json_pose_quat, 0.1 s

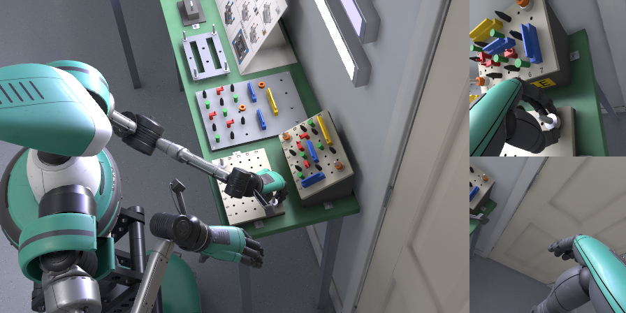R 350 -225 341, 0 0 -100, 100 0 0, 96, tips 15 -12 123, 21 106 124, 4 106 125, -13 107 122, -28 104 102. L 496 62 26, 1 -1 -100, -85 -52 0, 20, tips 15 -29 125, 24 -63 126, 6 -63 125, -10 -40 66, -21 -39 60. Base. Camera 336 -831 1652, 4 55 -84, 99 -14 -4
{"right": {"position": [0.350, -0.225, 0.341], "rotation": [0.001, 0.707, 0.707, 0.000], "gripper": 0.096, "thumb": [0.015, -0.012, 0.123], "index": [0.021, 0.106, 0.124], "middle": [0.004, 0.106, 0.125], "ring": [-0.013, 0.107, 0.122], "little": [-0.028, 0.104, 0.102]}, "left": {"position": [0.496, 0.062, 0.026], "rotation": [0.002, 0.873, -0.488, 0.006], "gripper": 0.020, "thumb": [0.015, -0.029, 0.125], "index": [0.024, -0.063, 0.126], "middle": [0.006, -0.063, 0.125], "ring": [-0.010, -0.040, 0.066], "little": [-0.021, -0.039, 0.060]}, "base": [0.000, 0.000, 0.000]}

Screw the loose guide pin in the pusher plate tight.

{"right": {"position": [0.350, -0.225, 0.340]}, "left": {"position": [0.495, 0.060, 0.026], "rotation": [-0.005, 0.943, -0.333, 0.004], "gripper": 0.004, "thumb": [0.016, -0.031, 0.124], "index": [0.024, -0.062, 0.125], "middle": [0.006, -0.062, 0.124]}}
